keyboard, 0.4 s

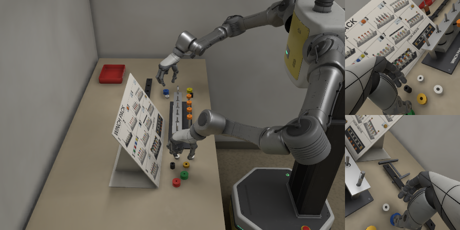R -24 899 1513, 1 100 0, -92 1 -38, 39, tips 14 24 134, 26 79 136, 7 79 135, -11 44 71. L 38 908 974, 0 100 -1, 91 0 -42, 41, tips 14 -22 134, 25 -79 135, 6 -79 136, -11 -43 72. Base. Camera 988, 0 59 81, 100 0 0

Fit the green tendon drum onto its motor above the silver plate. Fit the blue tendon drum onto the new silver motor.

R> a11 f36 w24 q5 L> d5 f28 s39 e6
